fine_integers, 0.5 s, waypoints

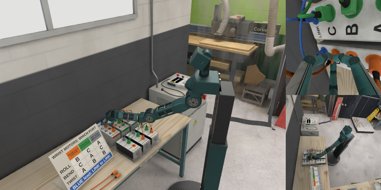R 776 -76 146, 50 -15 -85, -33 88 -35, 10, tips 0 -15 153, 5 3 148, -17 10 154. Base. Camera 87 1326 1252, 22 -85 -48, -97 -24 -2
77620,-7555,14553,-5708,25757,-3624,1015,0,-1461,15302,493,285,14838,-1717,991,15401,0,0,0

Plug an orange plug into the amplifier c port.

77765,-7595,13951,-5707,25776,-3629,43,0,388,14331,-655,-385,14042,754,-492,13913,1,0,-2
